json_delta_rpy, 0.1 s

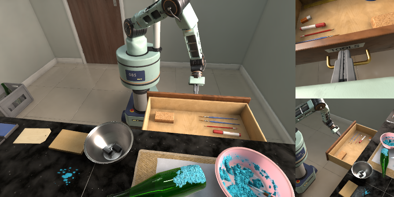R 390 416 84, 77 -1 -64, -1 -100 0, 0. Camera 1117 250 683, -75 -13 -65, -14 99 -3

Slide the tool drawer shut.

{"arm": {"position": {"x": 4.3, "y": -0.3, "z": -0.6}}}
